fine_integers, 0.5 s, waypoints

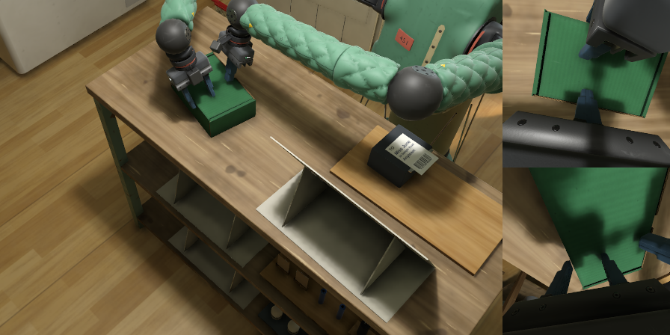R 763 -298 79, -12 29 -95, -97 18 17, 54. L 660 -295 93, 23 -4 -97, -19 -98 0, 0. Camera 1406 545 1218, -41 -41 -81, -71 70 1
76276,-29847,7918,-18958,23433,4607,5384,65951,-29464,9329,30860,-2907,3727,0

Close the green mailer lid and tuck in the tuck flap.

77343,-31422,10090,-19025,23461,4589,5338,66156,-29576,7804,30840,-2919,3781,29
